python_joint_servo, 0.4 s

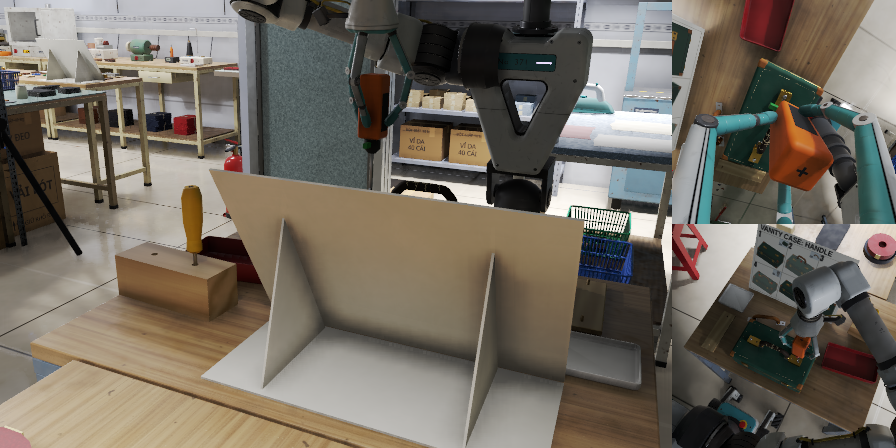R joints 127 54 -96 112 -64 103 61, 411 -187 1051, -7 0 -100, -100 3 7, 35, tips 0 -15 197, 25 14 199, -23 14 199. Torso joints 255. Camera 1371 243 1222, -84 -43 -32, -46 89 1
arm.servo_j([2.213, 0.948, -1.675, 1.947, -1.120, 1.792, 1.057])
arm.gripper.move(0.035)
arm.move_thumb(0.000, -0.015, 0.197)
arm.move_index(0.025, 0.014, 0.199)
arm.move_middle(-0.023, 0.014, 0.199)
torso.move(0.255)

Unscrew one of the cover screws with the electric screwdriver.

arm.servo_j([2.221, 0.943, -1.668, 1.936, -1.110, 1.805, 1.056])
arm.gripper.move(0.020)
arm.move_thumb(0.000, 0.009, 0.187)
arm.move_index(-0.012, -0.008, 0.183)
arm.move_middle(0.014, -0.007, 0.183)
